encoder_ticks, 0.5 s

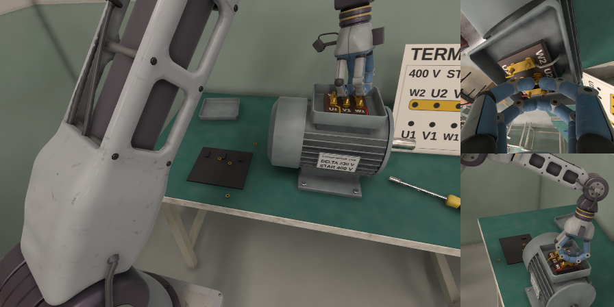R joints 26 38 73 -19 81 1, 826 -346 231, -30 -22 -93, 90 -40 -19, 5, tips 19 -10 131, 18 10 131, -18 5 130, -18 -7 130. Torso joints 305. Base. Camera 275 -215 535, 70 23 -68, 25 -96 -7
2348,2476,2874,1828,2966,2057,5,19,-10,131,18,10,131,-18,5,130,-18,-7,130,305,0,0,2048

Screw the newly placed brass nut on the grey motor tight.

2367,2511,2813,1883,3052,2247,0,19,-7,129,18,4,127,-18,1,127,-18,-3,127,305,0,0,2048
